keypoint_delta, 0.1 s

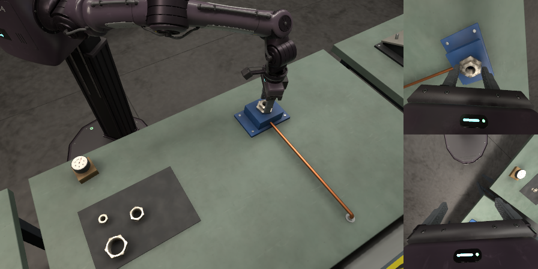R -639 445 476, 0 100 0, 94 0 -35, 110. L 215 712 607, 0 100 0, -4 0 100, 51. Base. Camera 1642, 0 83 56, 100 0 0

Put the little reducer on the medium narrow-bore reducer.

R500500500500500500500500500 L499483499495499499509499500 B500500500
